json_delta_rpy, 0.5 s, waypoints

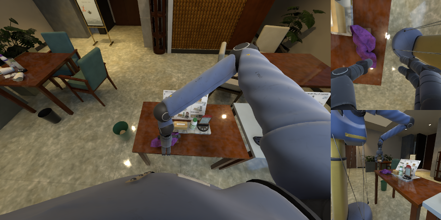R 389 19 981, 0 0 -100, -100 -8 0, 70, tips 0 -47 177, 15 46 178, -15 46 178. Base. Camera 131 2 1741, 59 5 -80, 8 -100 0

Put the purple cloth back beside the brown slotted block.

{"done": true}
